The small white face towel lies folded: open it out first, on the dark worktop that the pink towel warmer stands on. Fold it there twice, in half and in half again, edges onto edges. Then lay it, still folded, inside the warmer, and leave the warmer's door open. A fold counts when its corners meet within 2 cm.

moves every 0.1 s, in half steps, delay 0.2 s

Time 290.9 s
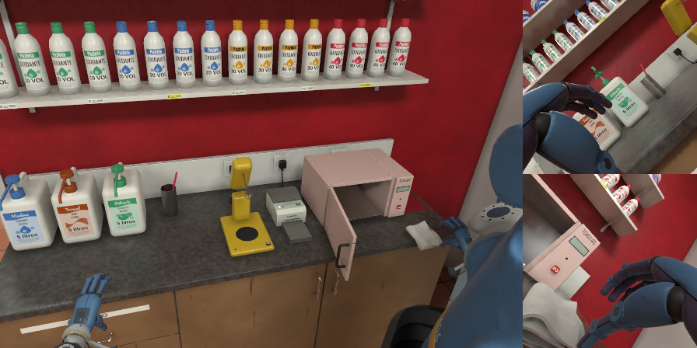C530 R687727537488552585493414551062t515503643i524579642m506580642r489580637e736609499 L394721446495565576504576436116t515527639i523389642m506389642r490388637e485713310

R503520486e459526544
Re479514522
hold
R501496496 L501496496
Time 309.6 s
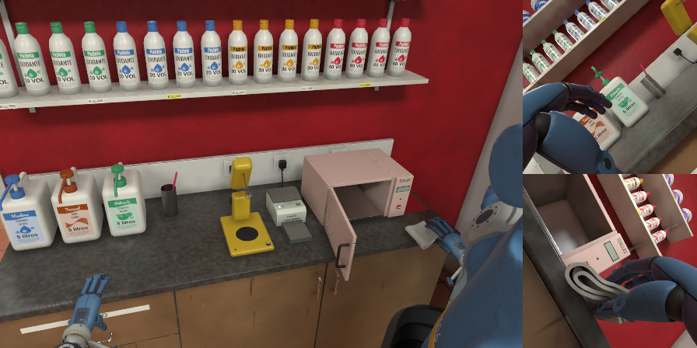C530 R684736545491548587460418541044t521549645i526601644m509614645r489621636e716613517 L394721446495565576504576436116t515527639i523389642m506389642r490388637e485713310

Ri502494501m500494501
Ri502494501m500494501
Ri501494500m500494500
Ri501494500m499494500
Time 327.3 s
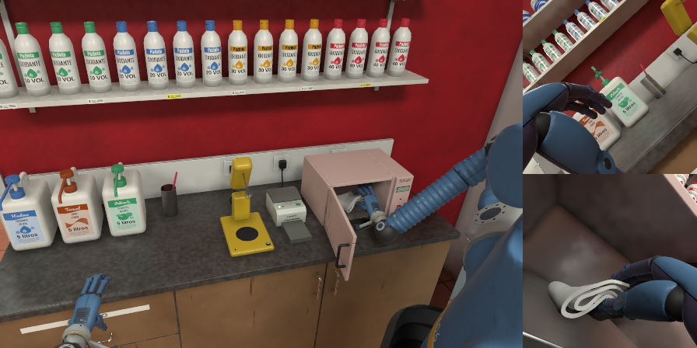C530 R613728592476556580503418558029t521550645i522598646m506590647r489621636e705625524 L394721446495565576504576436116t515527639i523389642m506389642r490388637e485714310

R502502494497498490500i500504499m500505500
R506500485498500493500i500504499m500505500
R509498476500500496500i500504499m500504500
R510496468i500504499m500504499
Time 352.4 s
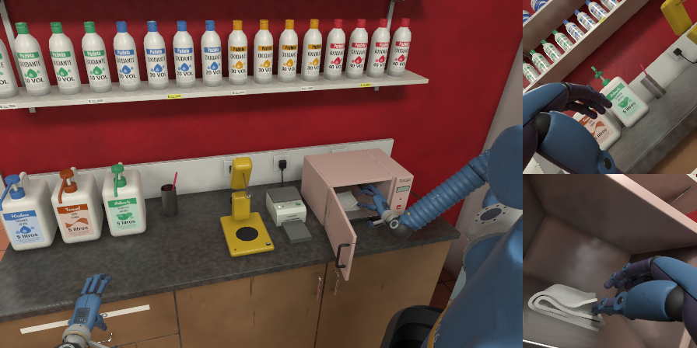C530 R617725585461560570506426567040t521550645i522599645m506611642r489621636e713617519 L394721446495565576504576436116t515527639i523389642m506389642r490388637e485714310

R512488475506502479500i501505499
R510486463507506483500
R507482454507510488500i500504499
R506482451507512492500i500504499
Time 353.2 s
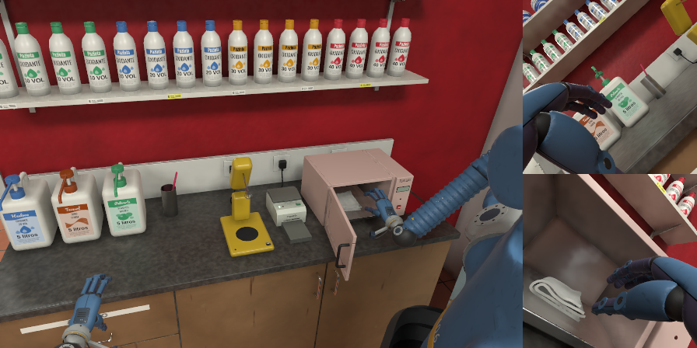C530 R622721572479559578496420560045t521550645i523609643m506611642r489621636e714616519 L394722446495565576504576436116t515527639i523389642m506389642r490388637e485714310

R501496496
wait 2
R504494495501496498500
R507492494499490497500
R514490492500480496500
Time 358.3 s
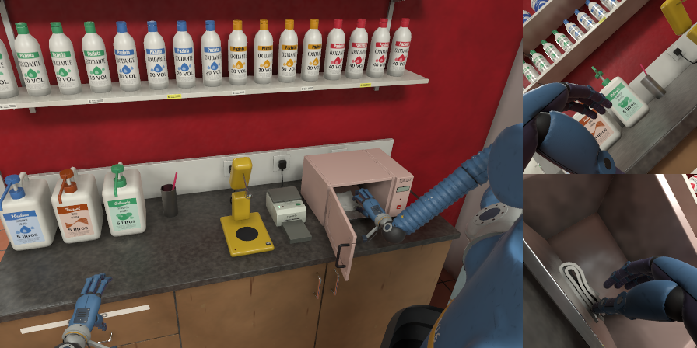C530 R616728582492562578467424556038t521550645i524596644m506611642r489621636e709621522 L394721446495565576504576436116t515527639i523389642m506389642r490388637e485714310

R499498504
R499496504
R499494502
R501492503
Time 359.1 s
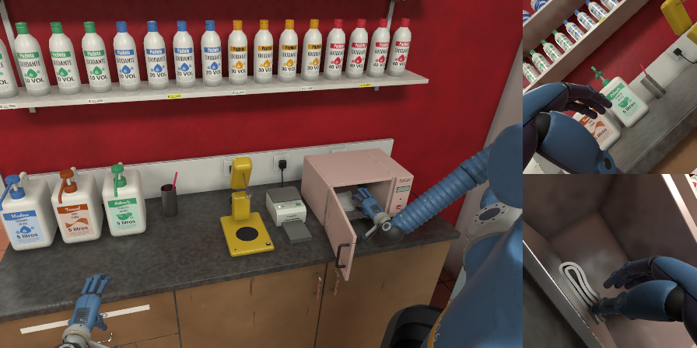C530 R616728584492562578467424556038t521550645i524596644m506611642r489621636e709621522 L394721446495565576504576436116t515527639i523389642m506389642r490388637e485714310

hold
R499492497
hold
hold
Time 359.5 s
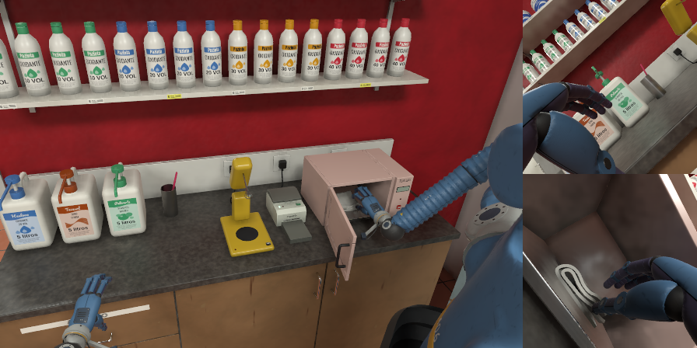C530 R615727584492562578467424556038t521550645i524596644m506611642r489621636e710620522 L394721446495565576504576436116t515527639i523389642m506389642r490388637e485714310

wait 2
R501494496
hold
R501492496
R500490496
hold
R501492496
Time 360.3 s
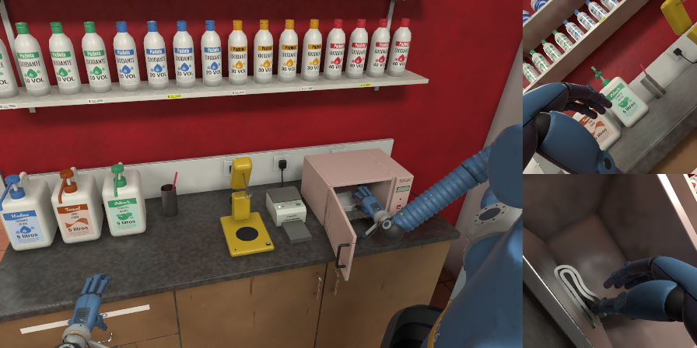C530 R616726584492562578467424556038t521550645i524596644m506611642r489621636e710620522 L394721446495565576504576436116t515527639i523389642m506389642r490388637e485714310

hold
hold
hold
hold
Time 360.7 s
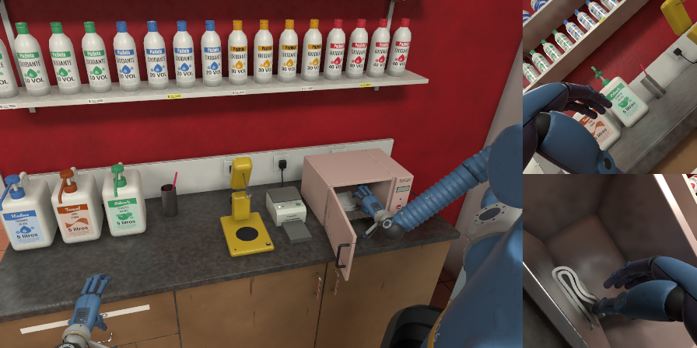C530 R616726584492562578467424556038t521550645i524596644m506611642r489621636e710619521 L394721446495565576504576436116t515527639i523389642m506389642r490388637e485714310

R500496500
R499496502
R499496504
R499498504
R499498504
R498498506
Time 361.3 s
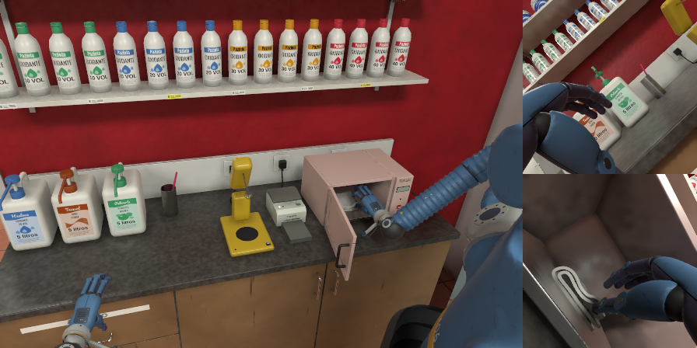C530 R615726585492562578467424556038t521550645i524596644m506611642r489621636e710620522 L394721446495565576504576436116t515527639i523389642m506389642r490388637e485714310

R500496506
R500496506
R499496504
R499498502
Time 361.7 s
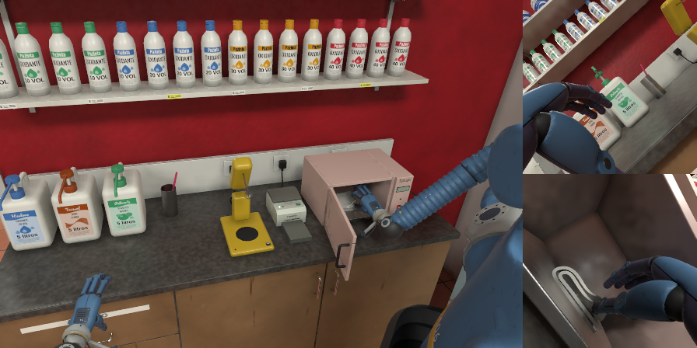C530 R615726586492562578467424556038t521550645i524596644m506611642r489621636e710620522 L394721446495565576504576436116t515527639i523389642m506389642r490388637e485714310

R500498500
hold
hold
hold
Ri500494500
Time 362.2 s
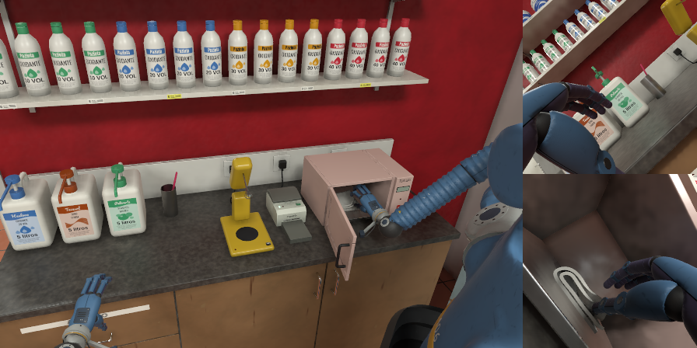C530 R615726587492562578467424556038t521550645i524596644m506611642r489621636e709620522 L394721446495565576504576436116t515527639i523389642m506389642r490388637e485714310

Ri502494500
Ri502494500
Ri502494500
Ri500494500
Ri500494500
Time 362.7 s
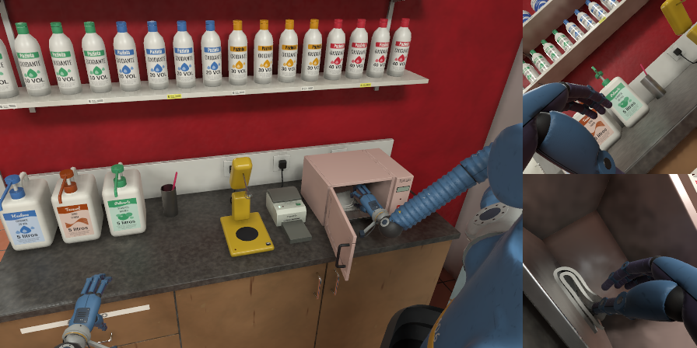C530 R615726587492562578467424556035t521550645i526589644m506611642r489621636e709620522 L394721446495565576504576436116t515527639i523389642m506389642r490388637e485714310

Ri499494500
Ri499494500
Ri499494499
Ri499494499
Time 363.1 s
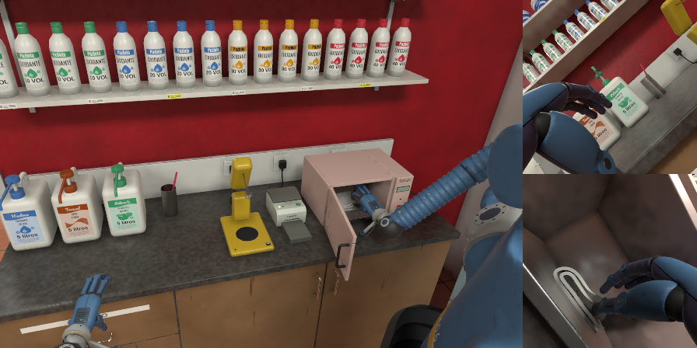C530 R615726587492562578467424556030t521550645i525580644m506611642r489621636e709620522 L394721446495565576504576436116t515527639i523389642m506389642r490388637e485714310

Ri499494499
Ri499495499
Ri500495499
Ri500496500
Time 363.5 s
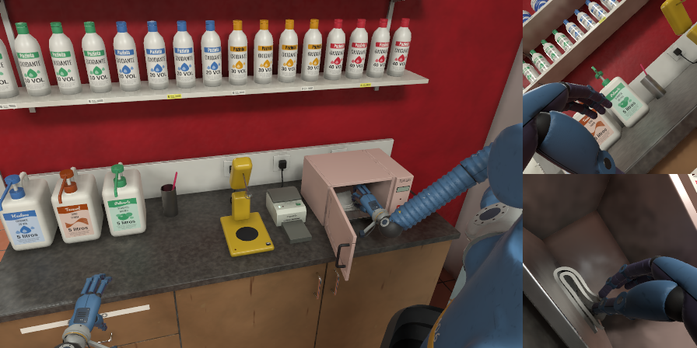C530 R615726587492562578467424556027t521550645i524573643m506611642r489621636e709620522 L394721446495565576504576436116t515527639i523389642m506389642r490388637e485714310

Ri500496500
Ri499496500
Ri499496499
Ri499496499
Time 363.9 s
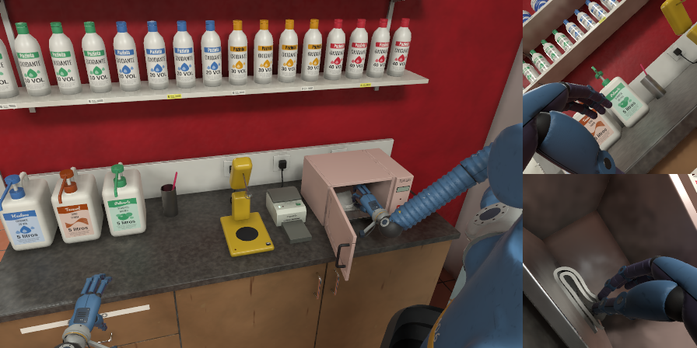C530 R615726587492562578467424556024t521550645i523567643m506611642r489621636e709620522 L394721446495565576504576436116t515527639i523389642m506389642r490388637e485714310

hold
Ri500498500
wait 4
R501498498
R501500498499500502500
R503500497498500506500
R505498498495500517500
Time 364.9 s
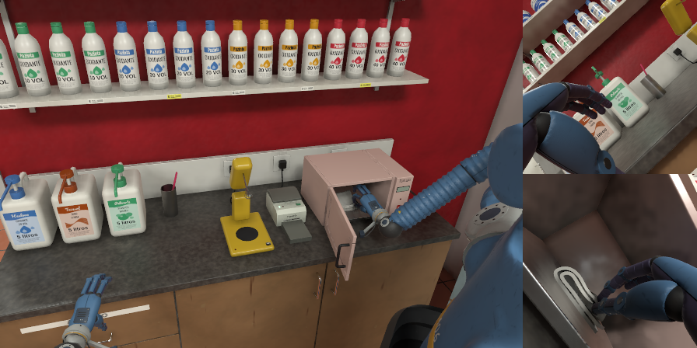C530 R615727587492562578468424557024t521549645i523566642m506611642r489621636e709621522 L394721446495565576504576436116t515527639i523389642m506389642r490388637e485714310

R507498498493500529500
R506498500493500536500
R506498500493500536500
R506498500491500535500
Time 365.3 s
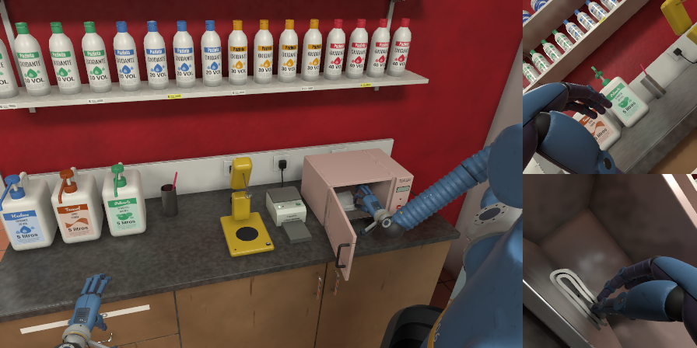C530 R615728587480563575481422560024t521549645i523566642m506611642r489621636e710620522 L394721446495565576504576436116t515527639i523389642m506389642r490388637e485714310

R507498498491500535500
R507498498491500535500
R507498498491500533500
R504498500494500526500
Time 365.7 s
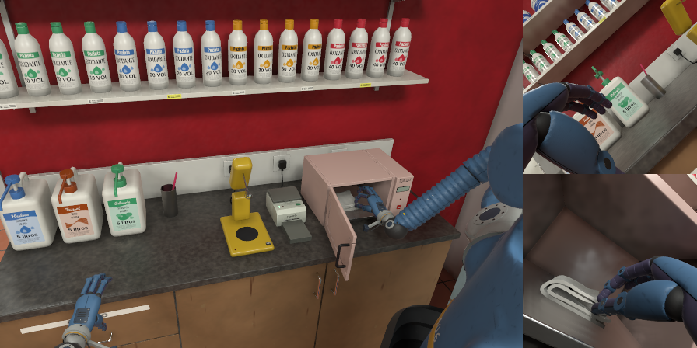C530 R615728587464561571501425566024t521549645i523566642m506611642r489621636e711619521 L394721446495565576504576436116t515527639i523389642m506389642r490388637e485714310

R503496499496500516500
R503496499
hold
R501496496
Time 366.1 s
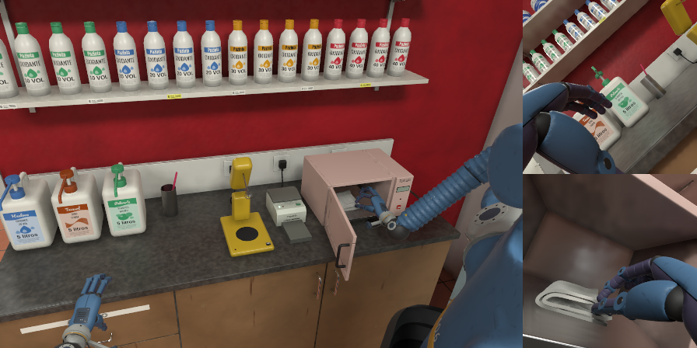C530 R616728588456558568511428568024t521549645i523565642m506611642r489621636e711619521 L394721446495565576504576436116t515527639i523389642m506389642r490388637e485714310

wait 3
R501494498
R501492496
R501490496
R502492494
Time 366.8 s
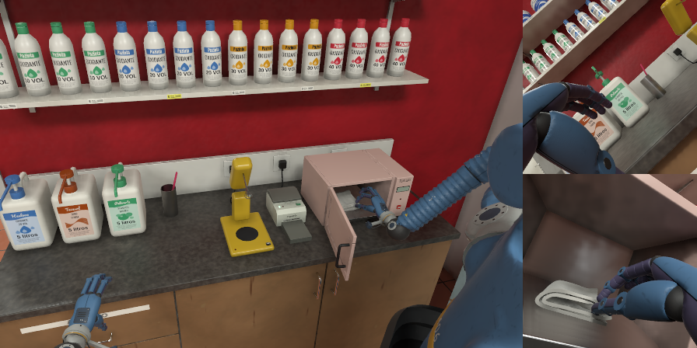C530 R616728588457559568511428568024t521549645i523565642m506611642r489621636e711619521 L394721446495565576504576436116t515527639i523389642m506389642r490388637e485714310

R502492490
R502494490
R504494491
hold
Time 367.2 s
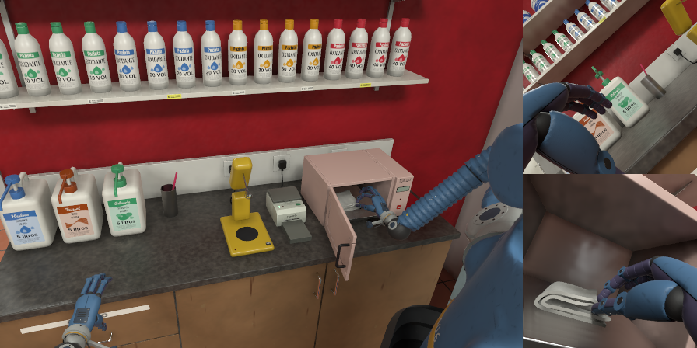C530 R616727586457559568511428568024t521549645i523565642m506611642r489621636e711619521 L394721446495565576504576436116t515527639i523389642m506389642r490388637e485714310

R502496494
hold
hold
hold
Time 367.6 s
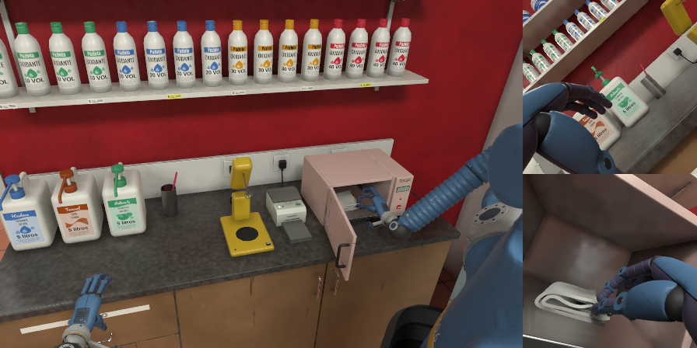C530 R616727586457559568510428568024t521549645i523565642m506611642r489621636e712618521 L394721446495565576504576436116t515527639i523389642m506389642r490388637e485714310

Ri499503500
Ri499506501
hold
Ri499506501
Ri499506501
Ri499506501
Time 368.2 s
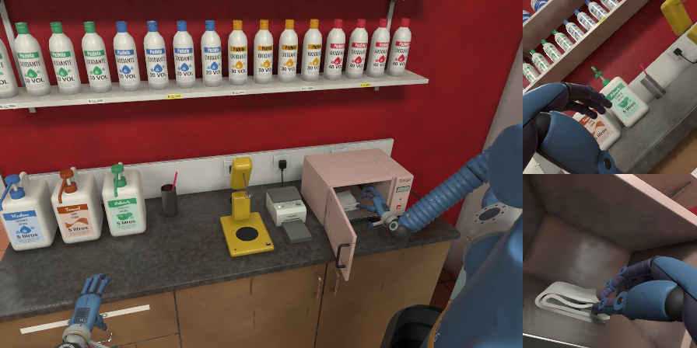C530 R616727586457559568510428568026t521550645i522571643m506611642r489621636e712618521 L394721446495565576504576436116t515527639i523389642m506389642r490388637e485714310

Ri499506501
Ri500506501
Ri500506501
Ri500506500
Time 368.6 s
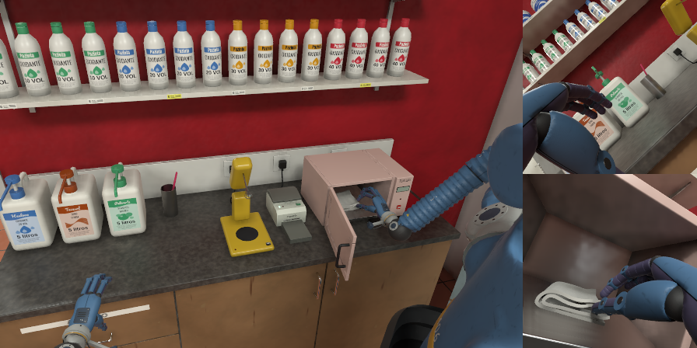C530 R616727586457559568511428568030t521550645i521579645m506611642r489621636e712618521 L394721446495565576504576436116t515527639i523389642m506389642r490388637e485714310

Ri500506500
Ri501506500
Ri501506500
R501494496i501506500
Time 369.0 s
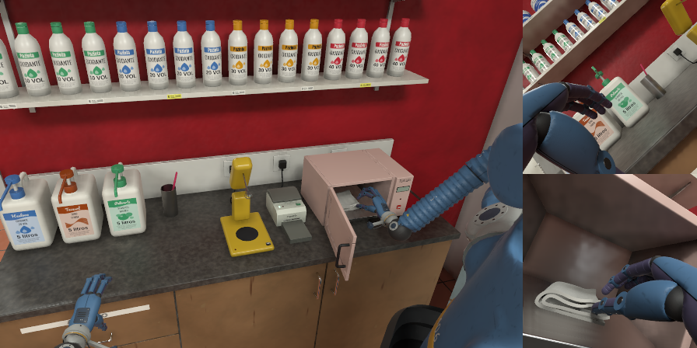C530 R616727586457559568511428568034t521550645i521586645m506611642r489621636e712618521 L394721446495565576504576436116t515527639i523389642m506389642r490388637e485714310

R502494494i500506500
R503496493501500498500i500506500
R506496490502500494500i500506500
R507496488503500493500i500506499
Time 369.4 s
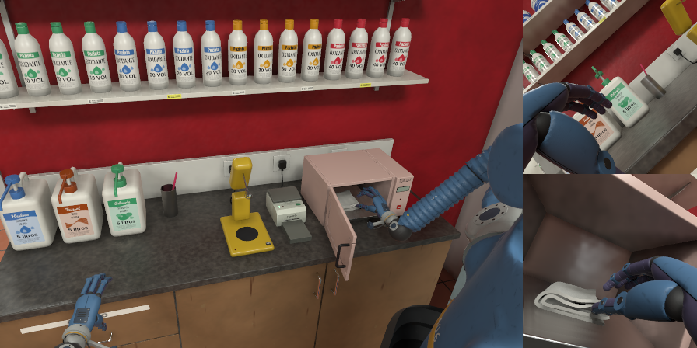C530 R617727585457559568510428568038t521550645i522594645m506611642r489621636e712618520 L394721446495565576504576436116t515527639i523389642m506389642r490388637e485714310

R506494485504500491500i500506499
R507494481502500488500i501506499
R511492478505500483500i501506499
R510488474506502479500i501505499
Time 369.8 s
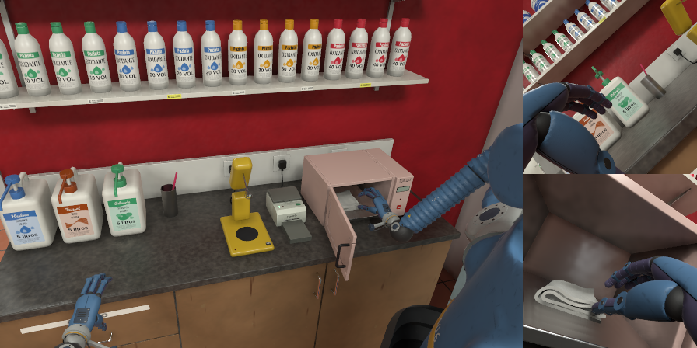C530 R618727584460559570507426567041t521550645i522601645m506611642r489621636e712618520 L394721446495565576504576436116t515527639i523389642m506389642r490388637e485714310

R509482467507506481500i500505499
R507476460508508484500i500504499
R508474458508510486500i500504499
R506476462507510488500i500502499
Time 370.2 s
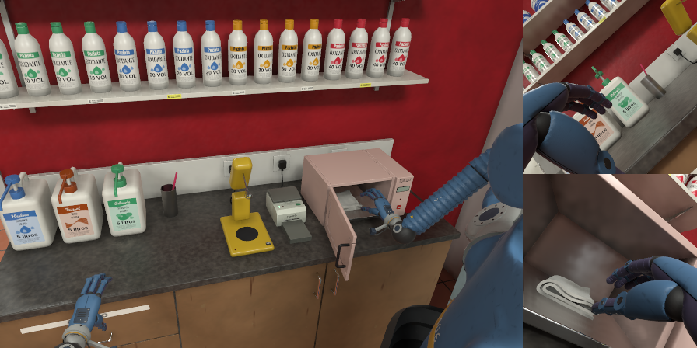C530 R620725578470561573498423563045t521550645i523608643m506611642r489621636e713615519 L394721446495565576504576436116t515527639i523389642m506389642r490388637e485714310

R503480471505508491500
R500488483503506497500
hold
R501496496
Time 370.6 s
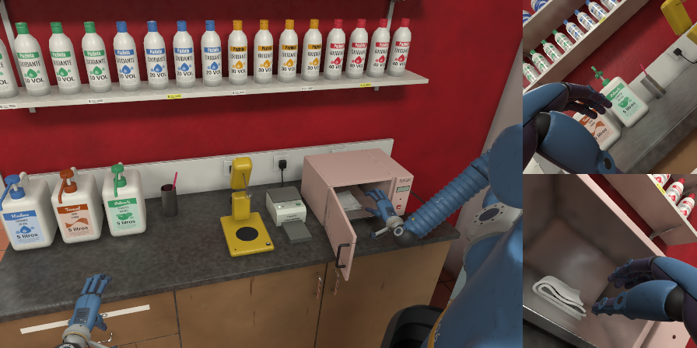C530 R622721571480560578495420560046t521550645i523611642m506611642r489621636e713615519 L394721446495565576504576436116t515527639i523389642m506389642r490388637e485714310

hold
hold
R504494495501494498500e508498495
R509490493501488496500e518488488
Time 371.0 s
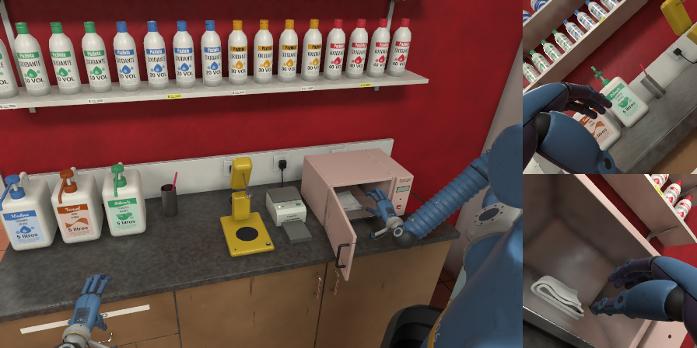C530 R622721571480560578496420560046t521550645i523611642m506611642r489621636e713615519 L394721446495565576504576436116t515527639i523389642m506389642r490388637e485714310

R519488490500480496500
R525486486498474495500
R531484486498468493500
R532482484498466493500
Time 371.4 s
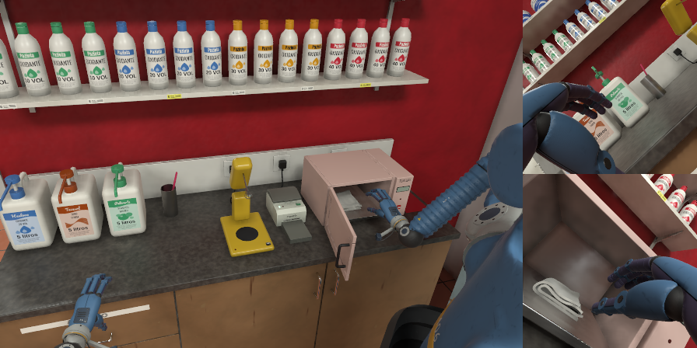C530 R625719569473561575486421559046t521550645i523611642m506611642r489621636e718610515 L394721446495565576504576436116t515527639i523389642m506389642r490388637e485714310

R530484484498466493500
R527484485498468493500
R521488489498476495500
R516490493497484497500
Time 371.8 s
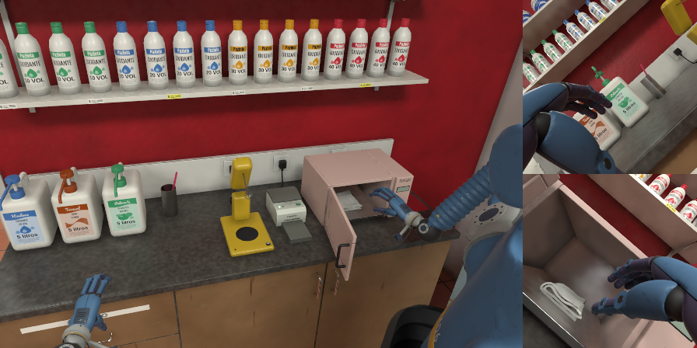C530 R630717566459563566468422554046t521550645i523611642m506611642r489621636e724599509 L394721446495565576504576436116t515527639i523389642m506389642r490388637e485714310

R508494497499492497500
hold
hold
R491496501499502502500
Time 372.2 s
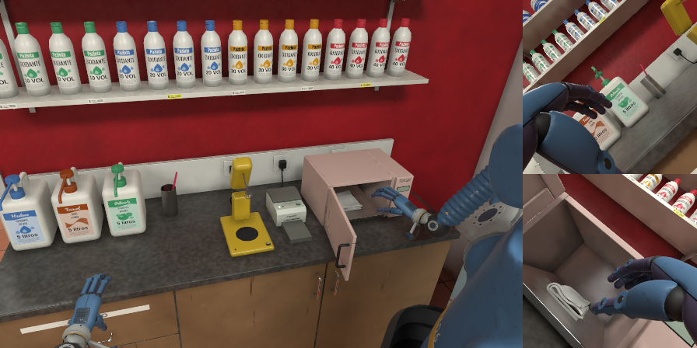C530 R632716566456565562462424552046t521550645i523611642m506611642r489621636e725595507 L394721446495565576504576436116t515527639i523389642m506389642r490388637e485714310

R478496507500506504500
R459498516500512506500
R448500523499518508500
R440502526496520509500
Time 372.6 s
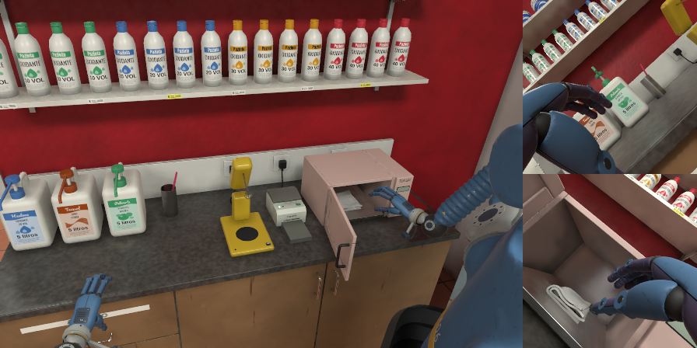C530 R629716567456564563465423554046t521550645i523611642m506611642r489621636e724597508 L394721446495565576504576436116t515527639i523389642m506389642r490388637e485714310

R438502527498520510500
R437502529498520510500
R437500529498520510500
R445500530497516507500
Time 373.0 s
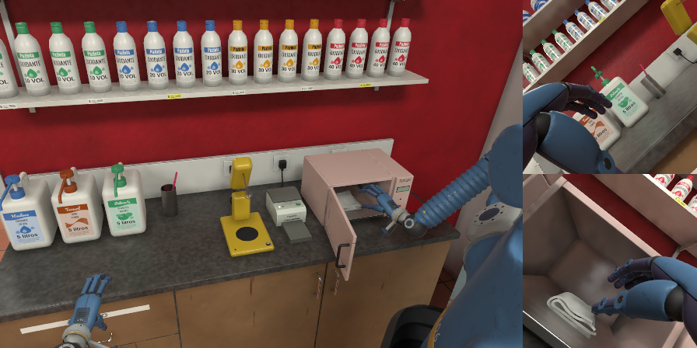C530 R615718574462562568480422560046t521550645i523611642m506611642r489621636e718609515 L394722446495565576504576436116t515527639i523389642m506389642r490388637e485714310

R454502529499512504500
R463504529501508503500
R471504530
R475504531
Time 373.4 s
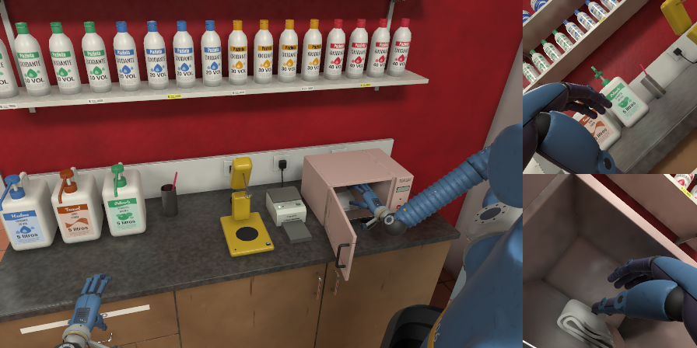C530 R605719580466562570489423562046t521550645i523611642m506611642r489621636e713616520 L394721446495565576504576436116t515527639i523389642m506389642r490388637e485714310

R479504531
R478506528
R482506525
R490506515
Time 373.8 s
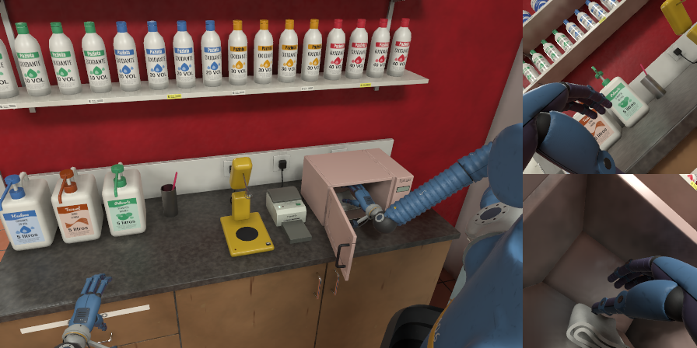C530 R600721587466562571489422562046t521550645i523611642m506611642r489621636e709621523 L394721446495565576504576436116t515527639i523389642m506389642r490388637e485714310

R498506506
R503506499
R505504498
R505502498
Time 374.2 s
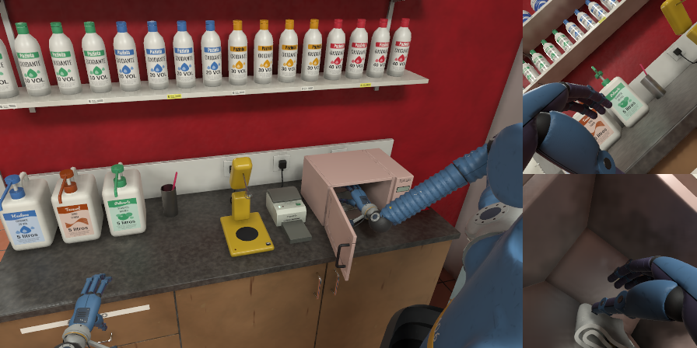C530 R598723590466562571489422562046t521550645i523611642m506611642r489621636e706624524 L394721446495565576504576436116t515527639i523389642m506389642r490388637e485714310

R507500498
R507498498
R509496499
R509496499
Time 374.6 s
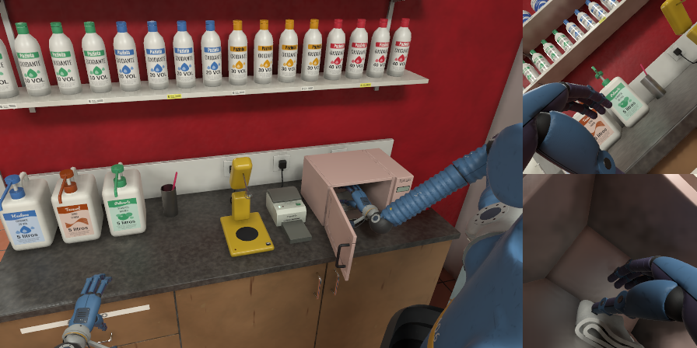C530 R599725591466561571489422562046t521550645i523611642m506611642r489621636e706624524 L394722446495565576504576436116t515527639i523389642m506389642r490388637e485714310

R509496499
R507496498
R506496500
R504496500
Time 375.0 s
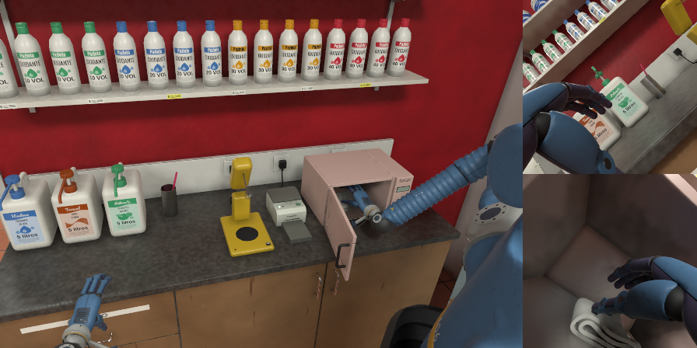C530 R601725591466561571489422562046t521550645i523611642m506611642r489621636e706623524 L394721446495565576504576436116t515527639i523389642m506389642r490388637e485714310

R503496497
hold
hold
R501496498
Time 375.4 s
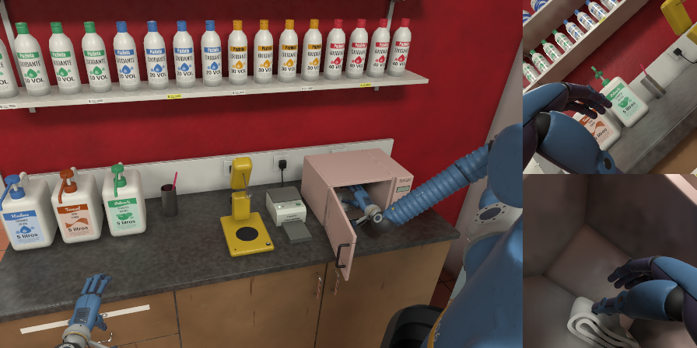C530 R601725591466561571489422562046t521550645i523611642m506611642r489621636e707623524 L394721446495565576504576436116t515527639i523389642m506389642r490388637e485714310

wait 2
R500492496
R498490493
R496486488
R496484483
R495486479
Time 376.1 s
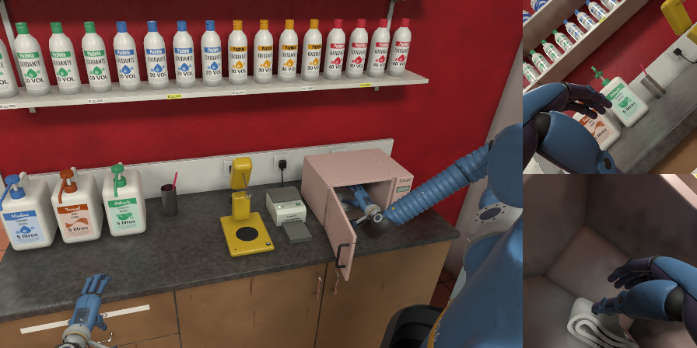C530 R601724590466562571489422562046t521550645i523611642m506611642r489621636e707623524 L394721446495565576504576436116t515527639i523389642m506389642r490388637e485714310

R494490476
R494494476
R495498479
R499502485
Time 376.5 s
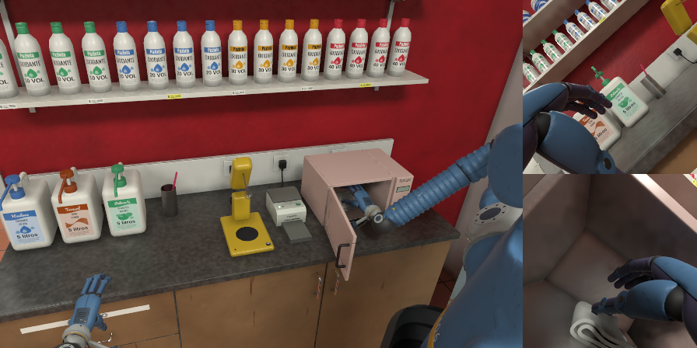C530 R600722586466561571490422562046t521550645i523611642m506611642r489621636e707622523 L394721446495565576504576436116t515527639i523389642m506389642r490388637e485714310

R501504492
R503504497
R503504499
R505502498
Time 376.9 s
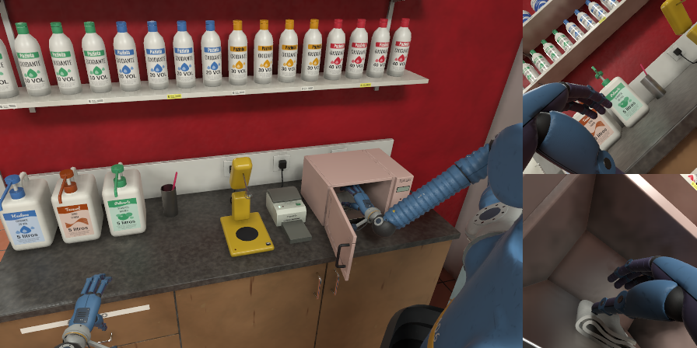C530 R600724585466561571490422562046t521550645i523611642m506611642r489621636e707623524 L394721446495565576504576436116t515527639i523389642m506389642r490388637e485714310

R507500498
R509498499
R506496500
R506496500
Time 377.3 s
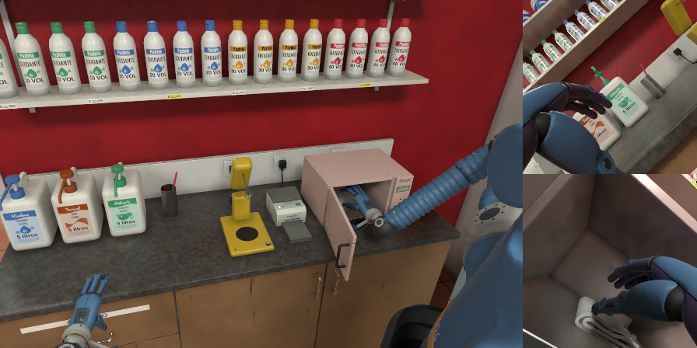C530 R601725585466561571489422562046t521550645i523611642m506611642r489621636e707623524 L394721446495565576504576436116t515527639i523389642m506389642r490388637e485714310

R506496500
hold
R503496499
R503496499
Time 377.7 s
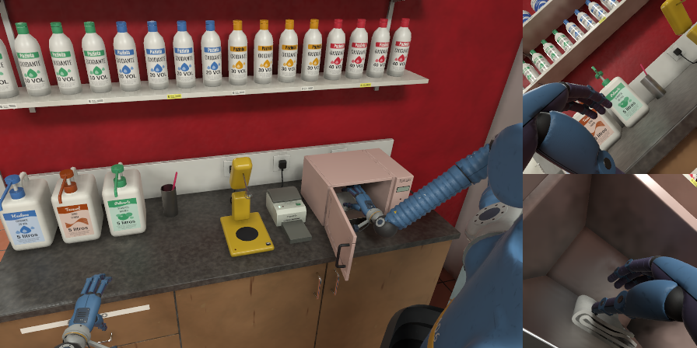C530 R602725585466562571489422562046t521550645i523611642m506611642r489621636e707622523 L394721446495565576504576436116t515527639i523389642m506389642r490388637e485714310

hold
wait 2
Ri501494501
Ri502494501
Ri501494501
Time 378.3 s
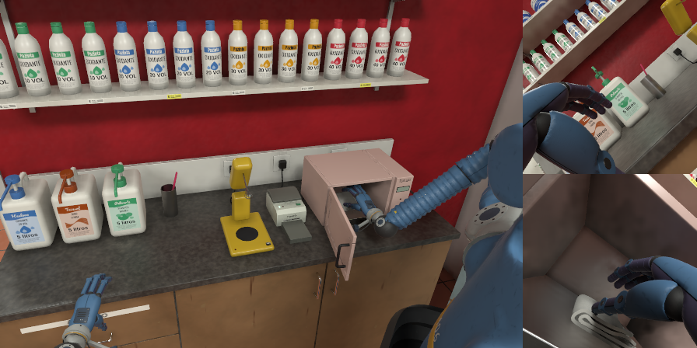C530 R602725586466562571489422562045t521550645i523610642m506611642r489621636e707622523 L394721446495565576504576436116t515527639i523389642m506389642r490388637e485714310

Ri500494501
Ri500494501
Ri500494501
Ri500494501
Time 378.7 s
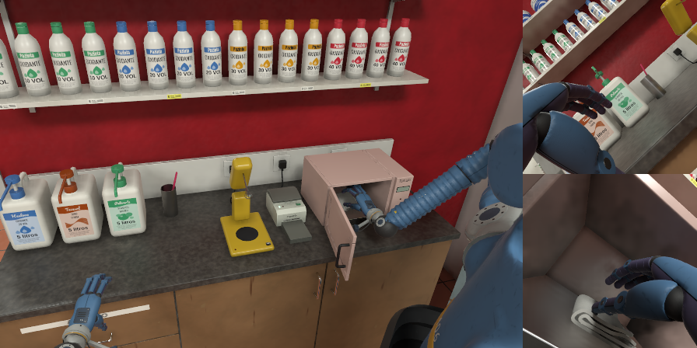C530 R602725586466562571489422562041t521550645i524602644m506611642r489621636e707622523 L394721446495565576504576436116t515527639i523389642m506389642r490388637e485714310

Ri499495500
hold
Ri500497500
Ri500497500
